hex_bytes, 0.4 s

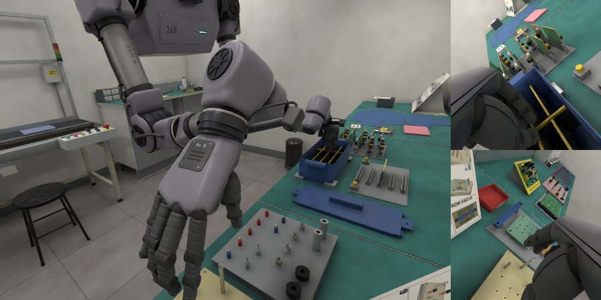R -28 214 215, 0 100 0, -53 0 -85, 96, tips 15 -12 123, 26 105 124, 5 106 125, -16 106 122, -40 102 103. L 411 348 863, 8 99 8, -68 11 -72, 6, tips 15 -37 123, 21 -58 125, 5 -57 125, -12 -42 61, -27 -38 56. Base. Camera 427, -2 36 93, 100 6 0

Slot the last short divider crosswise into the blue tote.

8008008008008008000008008008008008008008008008008008008008008008008017EF76C800800800EA880080E8008008008008007F680D80280E8377F67FF80D800800800
